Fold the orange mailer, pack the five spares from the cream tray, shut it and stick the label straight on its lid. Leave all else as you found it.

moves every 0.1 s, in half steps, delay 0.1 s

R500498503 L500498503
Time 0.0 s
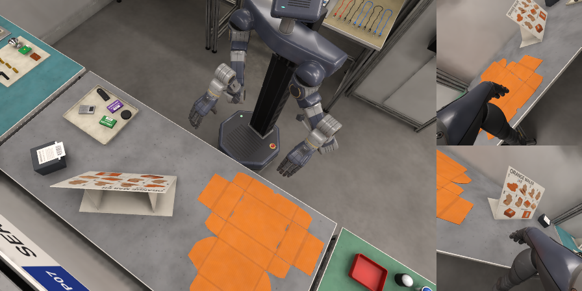C564 R497750400499600500425500434096t515488623i521606624m504606625r487607622l472604602e536766448 L588752349500600500575499566096t515512623i521394624m504394625r487393622l472396602e642767381

R500494503 L500492503
R500482503e500482500 L500480503e500482500
R500464503e500466500 L500464503e499466501
R502452504e499454499 L502452504e499456499
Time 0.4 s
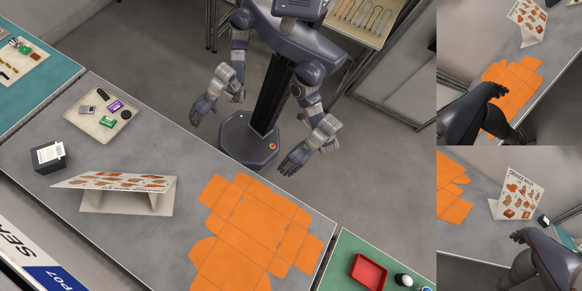C564 R497746400499600500425500434096t515488623i521606624m504606625r487607622l472604602e536762448 L588748349500600501575499566096t515512623i521394624m504394625r487393622l472396602e642763381

R500448506e498452496 L500446506e500450494
R500450503e500454497 L500450503e501454496
R500458503e500458500 L500458503e500460500
R500466503e502464504 L500466503e499466504
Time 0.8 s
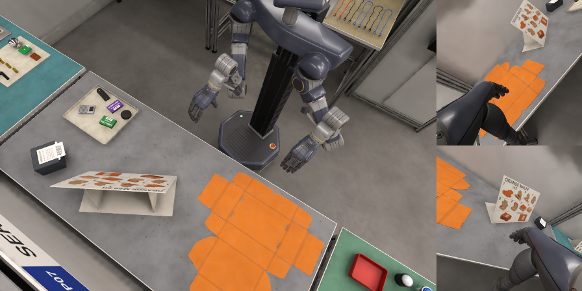C564 R497737400500600500425500434096t515488623i521606624m504606625r487607622l472604602e535754447 L588738349500600500575499566096t515512623i521394624m504394625r487393622l472396602e643754380

R500478503e502476507 L500478503e499478510
hold
hold
hold
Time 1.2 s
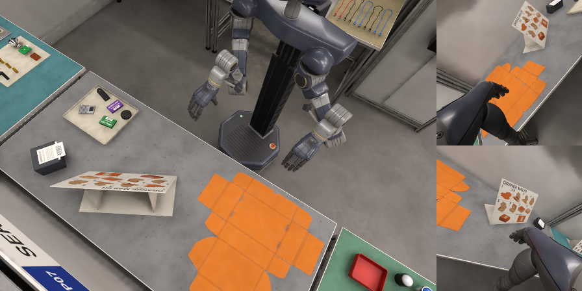C564 R497733400499600500425500434096t515488623i521606624m504606625r487607622l472604602e536748448 L588735349500600501575499566096t515512623i521394624m504394625r487393622l472396602e642749382

hold
hold
B500502501
B500507503
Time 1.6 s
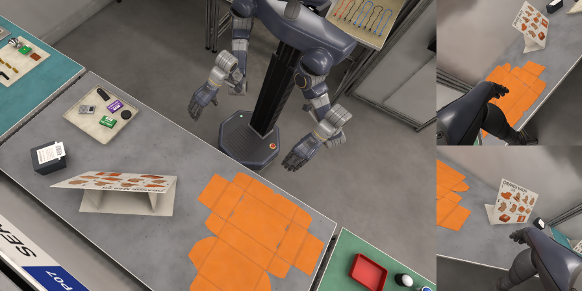C564 R497733400500600500425500434096t515488623i521606624m504606625r487607622l472604602e536748448 L588735349500600500575499566096t515512623i521394624m504394625r487393622l472396602e643749381

B501516507
B501525511
B501533515
B501540518
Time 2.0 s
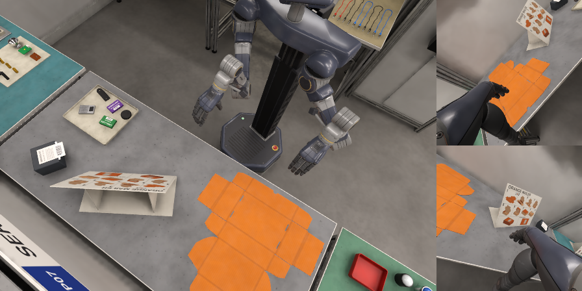C564 R506733389500600500427500431096t515488623i521606624m504606625r487607622l472604602e544748438 L599734342501600500573499568096t515512623i521394624m504394625r487393622l472396602e652749375

B501546521
B501551523
B501555525
B500557526
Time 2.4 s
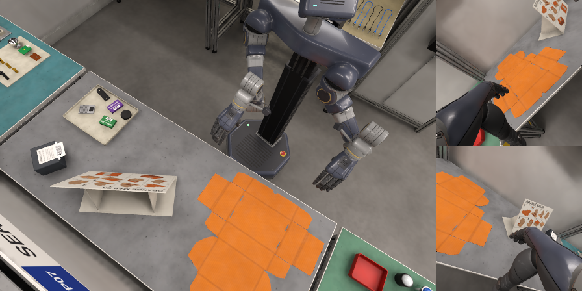C564 R528733367500600500432500427096t515488623i521606624m504606625r487607622l472604602e561748419 L624735326500600500568499573096t515512623i521394624m504394625r487393622l472396602e674749363

B500558527
B501558527
B501557526
B501554524
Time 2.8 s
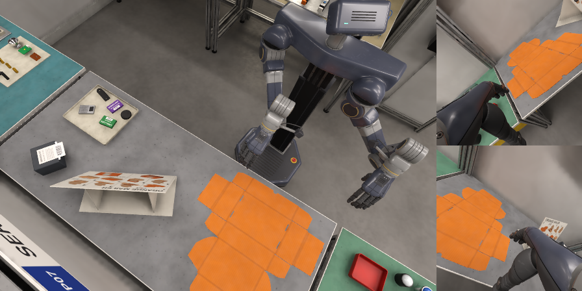C564 R555733343499600500438500421096t515488623i521606624m504606625r487607622l472604602e584748398 L654735310500600501562499579096t515512623i521394624m504394625r487393622l472396602e701749352

B501550523
R497498506 B501545521
B501538517
B501530514
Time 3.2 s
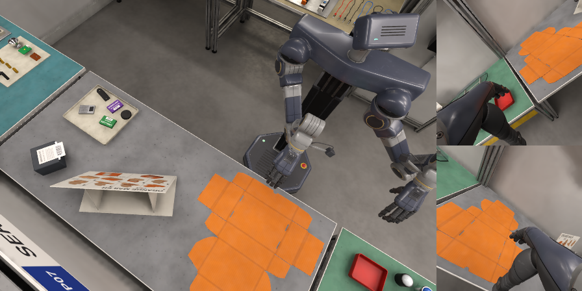C564 R577733326499600500444500417096t515488623i521606624m504606625r487607622l472604602e602748382 L678735299500600501557499582096t515512623i521394624m504394625r487393622l472396602e722749344

B501522511
B501514506
B500506502
hold
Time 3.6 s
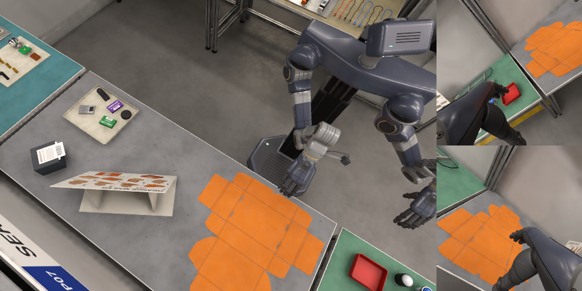C564 R585733320499600500445500416096t515488623i521606624m504606625r487607622l472604602e609748377 L686735296500600501555499584096t515512623i521394624m504394625r487393622l472396602e730749341

hold
hold
hold
hold
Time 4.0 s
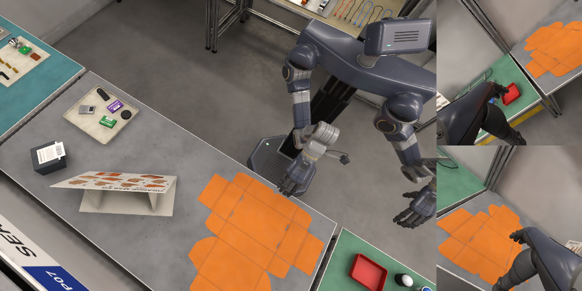C564 R584733321500600500445500416096t515488623i521606624m504606625r487607622l472604602e609748377 L686734296500600501555499584096t515512623i521394624m504394625r487393622l472396602e730749342

hold
hold
hold
R462522500501500499500e503508506 L458520483501500499500e510490501
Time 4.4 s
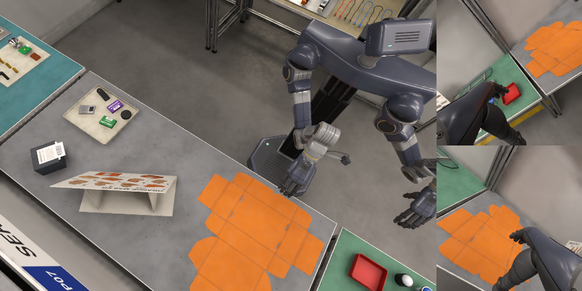C564 R585733321499600500445500416096t515488623i521606624m504606625r487607622l472604602e609748377 L686735296500600501555499584096t515512623i521394624m504394625r487393622l472396602e730749342

R426548497e490518510 L419544460e520474496
R411558496501500499500 L403554451501500499500e505476480
R409558498501500499500 L402554453501500499500e475492463
R412556498503500497500 L402552453501500499500e455504455
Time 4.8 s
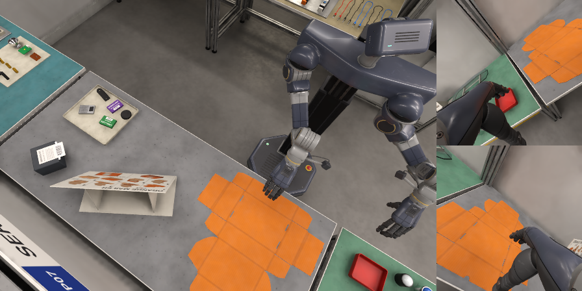C564 R567745319501600502446502416096t515488623i521606624m504606625r487607622l472604602e604753380 L667746286502600503555497584096t515512623i521394624m504394625r487393622l472396602e729745337

R412554498 L404554454501500499500e447506454
R414554499503500500500 L404554454501500499500e443504455
R415556500 L402554453e431510457
R414556499501502499500 L402554453500500500500e425510460
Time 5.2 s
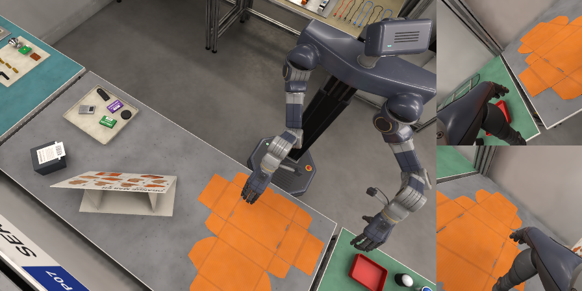C564 R548757319502600505446505416096t515488623i521606624m504606625r487607622l472604602e596756382 L646758275503600505555494583096t515512623i521394624m504394625r487393622l472396602e717746327

R412556498 L402554453501500499500e428502460
R412556498501500499500e451502506 L405552452501500499500e428492463
R412556498e448498506 L405552452501500499500e425490466
R412554498501500499500 L404552454e421486467
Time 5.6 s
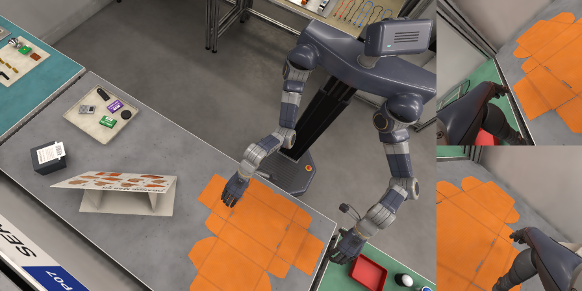C564 R528770317504600507446508416096t515488623i521606624m504606625r487607622l472604602e585756383 L625770264505600508555491583096t515512623i521394624m504394625r487393622l472396602e701745319

R412554498 L404554454500500500500
R414554496501500499500 L405554452501500499500
R421550497 L412552456
R452530499 L444530475
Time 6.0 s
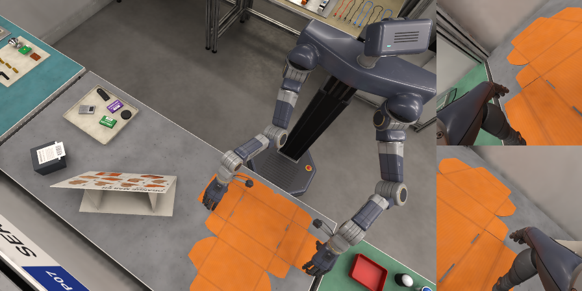C564 R509783316506599509446511417096t515488623i521606624m504606625r487607622l472604602e574752382 L604782254506599510555488583096t515512623i521394624m504394625r487393622l472396602e681741314

L481508494
R503494503
hold
hold
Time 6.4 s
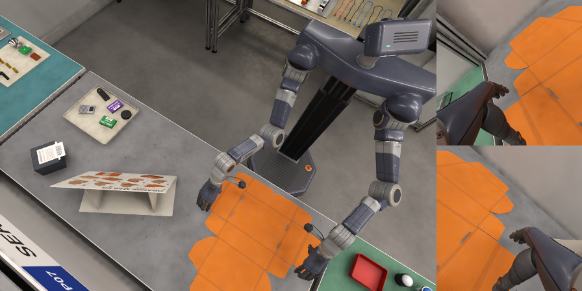C564 R508783317505600508446510417096t515488623i521606624m504606625r487607622l472604602e573752382 L602783253506599509555489583096t515512623i521394624m504394625r487393622l472396602e679741314

hold
hold
L499498504
hold
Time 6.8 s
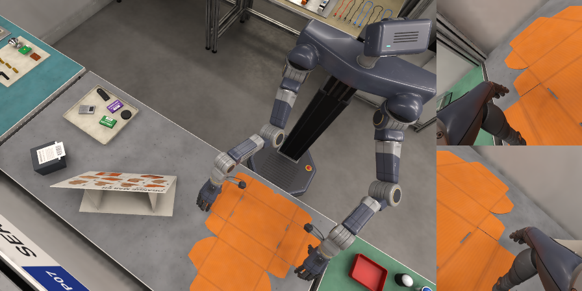C564 R507784316505600508446510417096t515488623i521606624m504606625r487607622l472604602e573752382 L602783253506599509555489583096t515512623i521394624m504394625r487393622l472396602e679741314

hold
hold
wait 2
Le481516509
Le470530518
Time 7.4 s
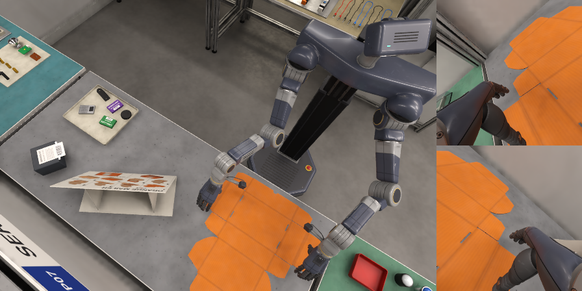C564 R507784316505600508446510417096t515488623i521606624m504606625r487607622l472604602e573752382 L602783253506599509555489583096t515512623i521394624m504394625r487393622l472396602e678742315

L500500503e467532521
Le467528521
Le467524521
Le465520520
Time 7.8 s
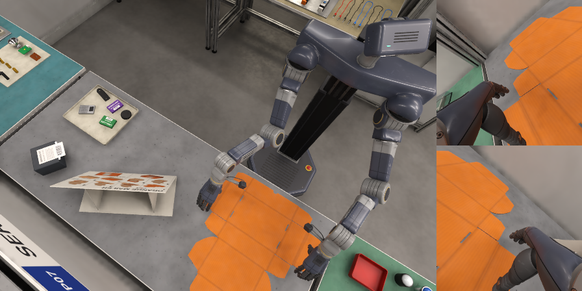C564 R507784316505600508446510417096t515488623i521606624m504606625r487607622l472604602e573752382 L602783253506599509555489583096t515512623i521394624m504394625r487393622l472396602e671749320

Le464518521
Le464516521
Le463512520
Le468508517
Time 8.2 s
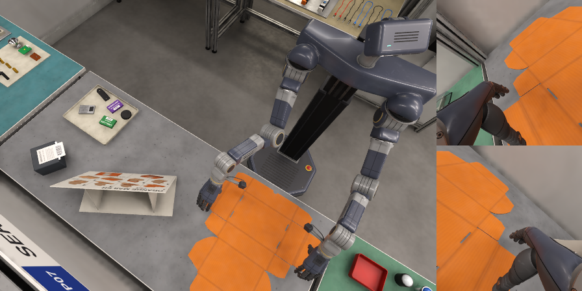C564 R507784316505600508446510417096t515488623i521606624m504606625r487607622l472604602e573752382 L602783253506599509555489583096t515512623i521394624m504394625r487393622l472396602e664753325

hold
hold
hold
R503526497501502501500 L506526497
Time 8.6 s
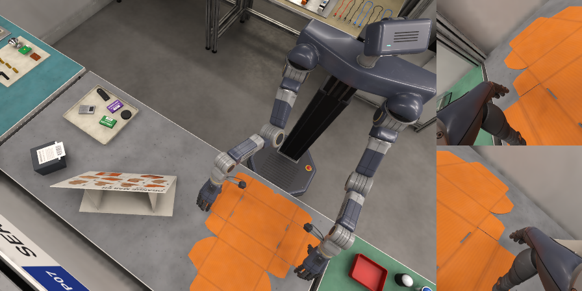C564 R507784316505600508446510417096t515488623i521606624m504606625r487607622l472604602e573752382 L602783253506599509555489583096t515512623i521394624m504394625r487393622l472396602e662754326

R504554496 L508552494
R504554498 L508552497
R504536507 L506536505
R512516519500500500500 L512518519499498499500
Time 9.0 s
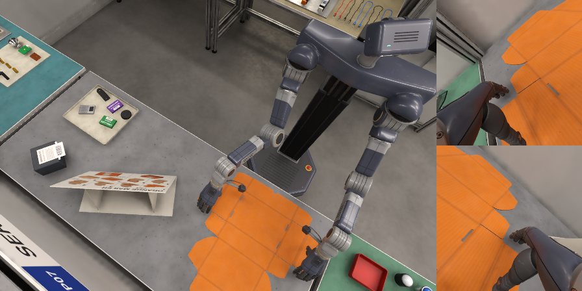C564 R508793316505599509445510417096t515488623i521606624m504606625r487607622l472604602e574755385 L603793252506599509555489583096t515512623i521394624m504394625r487393622l472396602e664757328

R521506533 L520504532
R530504547 L529502546
R539504558m500496501 L536502558m500503501
R545504566m500495501 L543502568
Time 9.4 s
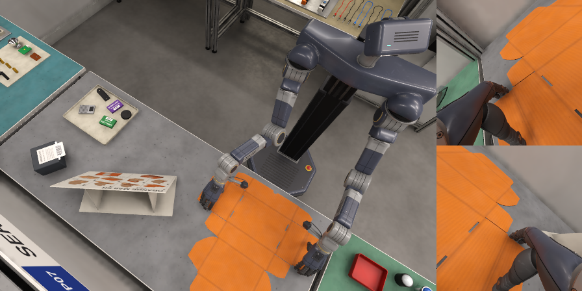C564 R512794323504600508445509417096t515488623i521607624m504610624r487607622l472604602e580763390 L608794259506600508554490584096t515512623i521394624m504391625r487393622l472396602e669765335

R547504573 L548502575m500505501
R549504576m500494501e538538544 L548502575504502498500m500506501
R549504576 L548502575m500506501
R549504576i500498501m500494502 L549502576m500506501
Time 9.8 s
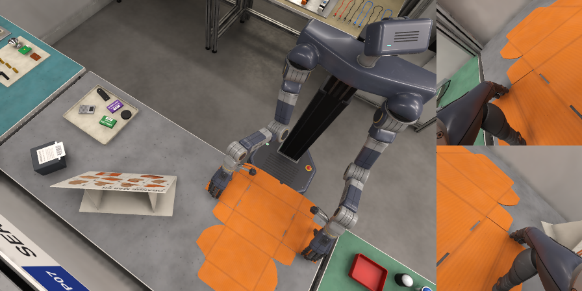C564 R522794338504600507445508417096t515488623i521607624m504608625r487607622l472604602e589772402 L618794274506600507555491583096t515512623i521394624m504391625r487393622l472396602e676774348

R547502573m500494502 L547502573
R534502554 L534502554m500506501
R518504530m500494501 L518502530
R500500508i500501500m500494501 L504496504m500504501
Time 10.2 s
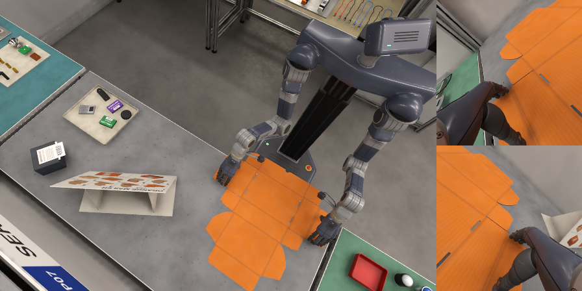C564 R531794350504600507445508417096t515488623i521605625m504607625r487607622l472604602e593777412 L626794287506600508555491583096t515512623i521394624m504394625r487393622l472396602e679778358

R490488496m500494501 L497486489
R496462496m500495501 L496460493
R506440500m500499500 L496440504m500498500
R507456504m500504499 L497456509m500496499
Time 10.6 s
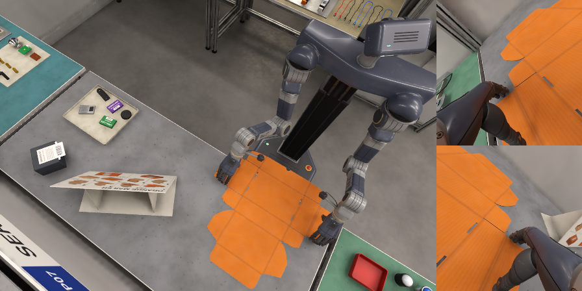C564 R530788349505599509445510417096t515488623i521604625m504602626r487607622l472604602e591774406 L626788286506599509555489583096t515512623i521394624m504398626r487393622l472396602e678776352

R502484504 L500484506
hold
hold
R501500501m500501500
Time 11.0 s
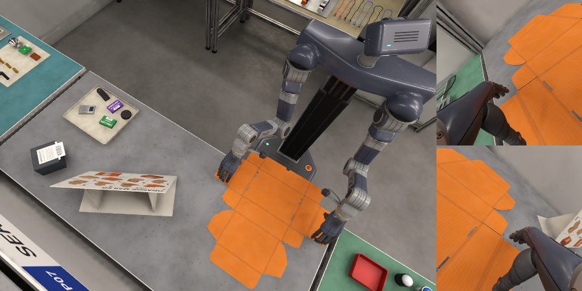C564 R530785350505599509445510417096t515488623i521604625m504606625r487607622l472604602e591774405 L625784286506599509555489583096t515512623i521394624m504394625r487393622l472396602e677775351

hold
R503498503 L503498503
R503498503
L503498503
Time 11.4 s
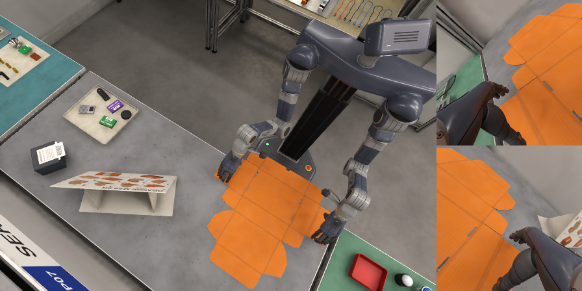C564 R530785350505599509445510417096t515488623i521604625m504606625r487607622l472604602e591774405 L626784286506599509555489583096t515512623i521394624m504394625r487393622l472396602e677775351

L501498501
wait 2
R547500514487496505500t500508502i500492501m500492500r500492500l500494503 L459502511496500502500
R596502526476492511500t500512502i500488501m500488500r500488500l500491505 L419506520493500504500
R612502533472492515500t500511501i500490500m500488500r500488500 L403506525492500506500
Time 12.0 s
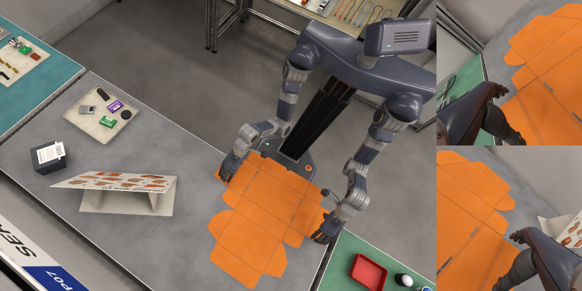C564 R537785351502600503447504416094t515491624i521599626m504602625r488602622l472601604e596779418 L619785287506600507555491583096t515512623i521394624m504394625r487393622l472396602e675775351

R610502534472492515500t500511500m500488500r500488500l501494503 L405506526490500507500
R610504534472490515500t500509500i500494499m500488500r500488500l501492503 L405508523490500507500
R612504533471490514500t500510500i500490500m500488500r500488500l501490502 L403508522492500506500
R610506531472490512500t500510500i500489500m500495500r500495500l500489501 L405508520492500506500
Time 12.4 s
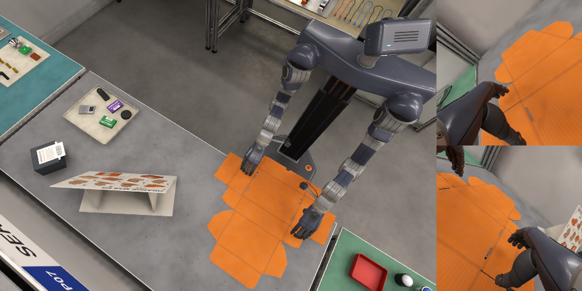C564 R561785357490598482453479414068t515505625i521589626m504586625r488586622l473591608e592778460 L598787292501600501555499583096t515512623i521394624m504394625r487393622l472396602e668773350

R610506531474490511500i500496500m500495500r500495500l500495500 L412514519492498506500
R609506530472490512500t500502500i500496500l500497500 L447530513
R604510526475492512500t500502500l500499500e468460555 L485546505497500503500
R581538504485494508500t500506499i500495499e483488512 L504548501
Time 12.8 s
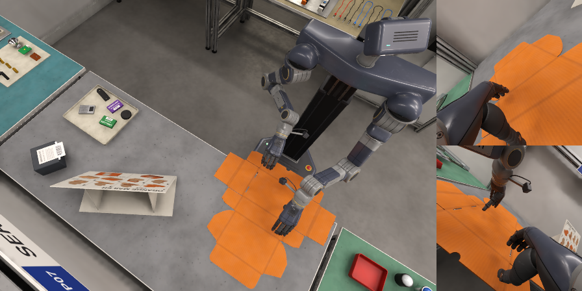C564 R585787363482590461463457417053t515513625i521581626m504580625r488580622l473583609e583767480 L582792295498600497554504584096t515512623i521394624m504394625r487393622l472396602e664773350

R549566480t500501500i500499500 L506538500
R513552468499500499500 L504528501
R487516464t500498500 L506528503
R479486467501500499500 Lt501496501
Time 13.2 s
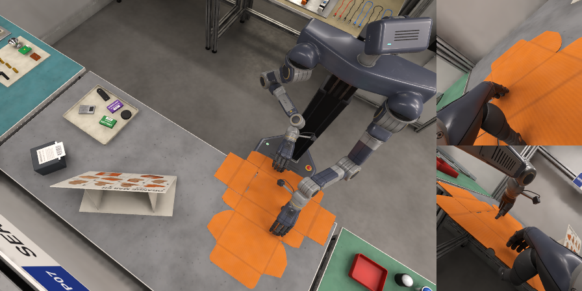C564 R593796359481588456465453419050t515514625i521579626m504580625r488580622l473582609e584770475 L582795295497600497554504584096t515515622i521394624m504394625r487393622l472396602e665773350

R481466474504500498500 Lt501495502
R484450477507500498500 Lm500500501
R482440475508500497500t499507500 Lt501494502
R479440470508500497500t499511500
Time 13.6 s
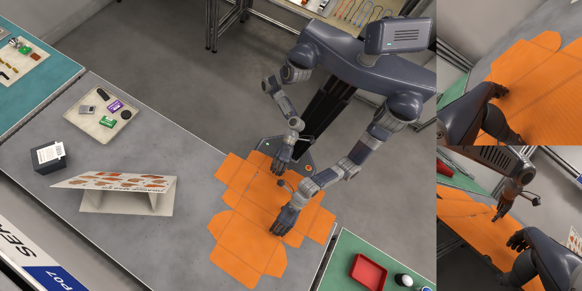C564 R589789354483590460465456417059t516506624i521579626m504580625r488580622l473582609e587775468 L582795295497600497554504584096t515515622i521394624m504393625r487393622l472396602e664773350

R475446463508500497500t498513500 Lt501494502m501501501
R470456453508500497500t498513500 Lt501493502
R466468446508500497500t498512500
R463482443510500495500t499512499
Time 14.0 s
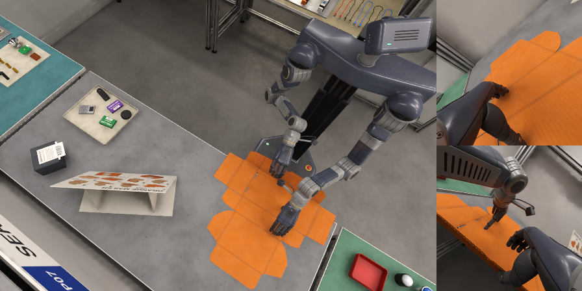C564 R584779346486593466464463415054t515511625i521579626m504580625r488580622l473582609e592780450 L582795295497600497554504584096t515515622i521394624m504393625r487393622l472396602e665773350

R461494445508500497500t499512499 Lt500492503
R464504448507500498500 Lt500491503
R467514453507500498500
R470522459507502498500t500509499 Lt500491503m501501501
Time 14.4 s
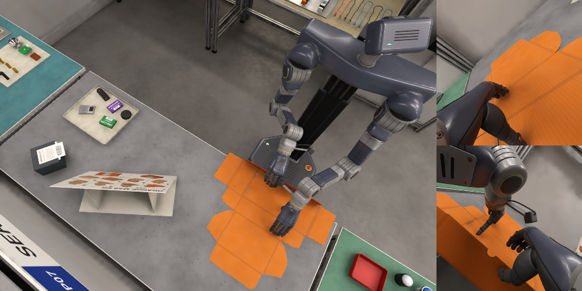C564 R577779335488595472463469412049t514515624i521579626m504580625r488580622l473582609e595781435 L582795295497600497554504584096t515514622i521394624m504393625r487393622l472396602e665773350

R476528464507502498500 Lt500491503
R481530471506500497500t500506499 Lm501502501
R484532477504500498500t500507499 Lt500491503
R485532484503500500500 Lm500503500
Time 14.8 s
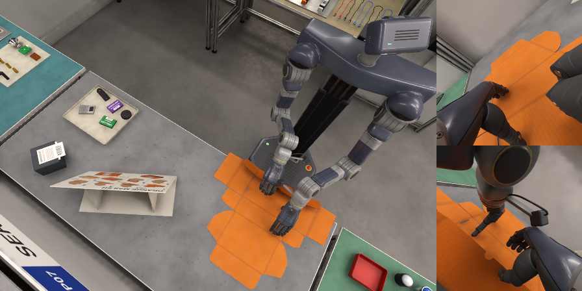C564 R573782329490597476462475411053t514512624i521579626m504580625r488580622l473582609e596780428 L583795295497600497554504584096t515512623i521394624m505392626r487393622l472396602e664773350

R488530489t501512500 Lt500492502
Rt502512500
Rt502514500
hold
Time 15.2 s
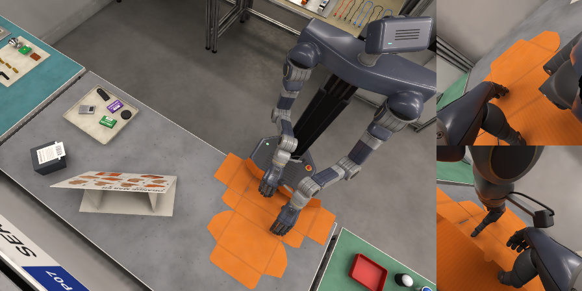C564 R573783328491597478462476411054t514510624i521579626m504580625r488580622l473582609e596780427 L583795295497600497554504584096t515512623i521394624m504393625r487393622l472396602e664773350

Rt502516500
R493524496t502516499 Lt500492502
R499508507494500503500t503517499 Lm499503500
R509490519492500503500
R522476535487500505500t502514499
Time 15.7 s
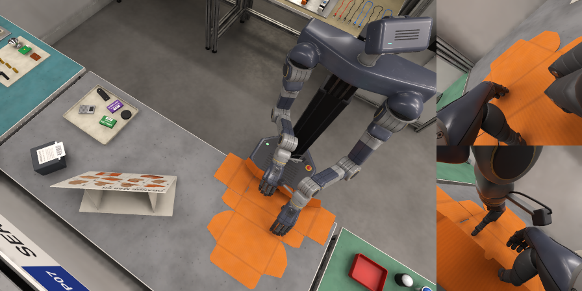C564 R574782330490597477462475411046t515518624i521579626m504580625r488580622l473582609e595781430 L582795295497600497555504584096t515514622i521394624m504395625r487393622l472396602e664773350

R533470553486500506500
R542480564487498505500t501503499 Lm500500501
R542492566490498505500t500498500 Lt501489503
R525488561493500504500t500495500 Lt501488503m500499501
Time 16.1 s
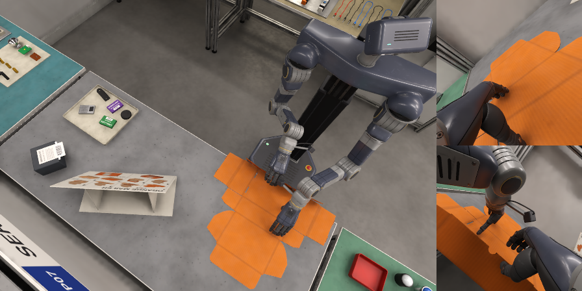C564 R581777342486594468463465414038t517526623i521579626m504580625r488580622l473582609e593781446 L582795295497600497555504584096t515514622i521394624m504395625r487393622l472396602e664773350

R505478554496500502500t499493501
R495474550497500500500t499491501 Lt501488503
R490474548499498501500t499492501 Lt501488503
R481476529507484498500 Lt501489503m500499501
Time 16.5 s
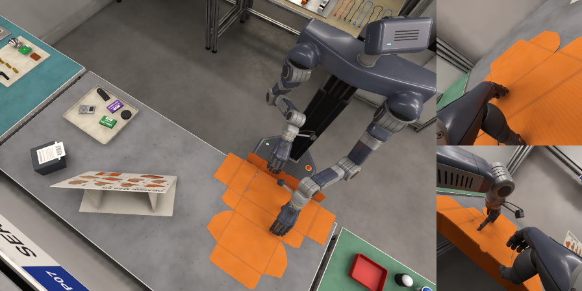C564 R581772354485592465464462415047t516517624i521579626m504580625r488580622l473582609e591778458 L582795295497600497555504584096t515514622i521394624m504395625r487393622l472396602e665773350

R471478508517466497500 Lt501490503
R466476496523454496500 Lt501491502
R464474491524448495500t500499500 Lt501492502m500499500
R472482501511452500500 L506528500499500499500
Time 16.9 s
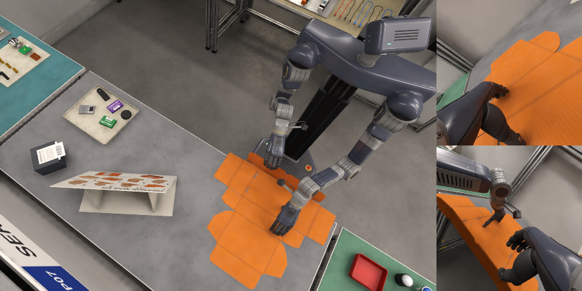C564 R574767355497597477492476403050t515515625i521579626m504580625r488580622l473582609e596781437 L582795295497600497555504584096t515514622i521394624m504395626r487393622l472396602e665773350

R488498519488464510500 Lt501493502m500498500
R501512531474476517500 Lt500493501
R504514537467480518500 Lm500496500
R504514534465480517500e521466651
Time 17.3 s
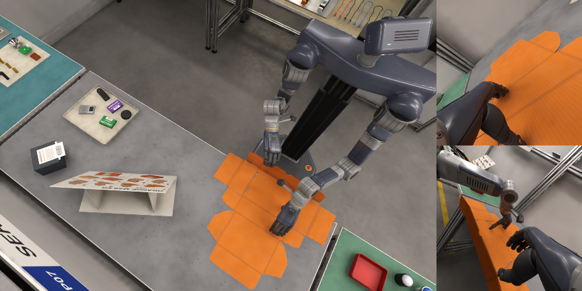C564 R573767360495593464514465407050t515514625i521579626m504580625r488580622l473582609e597781444 L582795295498600497555504584096t515514622i521394624m504395626r487393622l472396602e665773350

R501516531467480515500 Lt501493502m500497500
R501518528467480515500
R500518530467482515500
R497514524472486512500
